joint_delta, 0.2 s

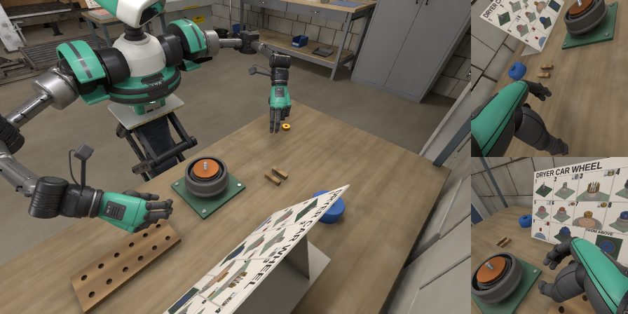R joints 72 69 -62 86 128 -55 1, 557 -255 993, -19 72 -67, 97 26 1, 28, tips 15 25 125, 23 68 126, 6 68 126, -10 41 66, -21 39 60. L joints 68 78 -57 111 95 -59 -17, 491 273 950, 0 0 -100, -70 72 0, 89, tips 15 5 125, 24 -99 126, 6 -99 125, -10 -40 66, -21 -39 60. Torso joints 232. Base. Camera 942 -367 1471, -53 51 -68, 69 72 0

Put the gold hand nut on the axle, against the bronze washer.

R500499500499499500500500t500500500m500500500r500500499l500500500 L467531518394638460246501t500500500m500500500r500500500l500500500 B500500500
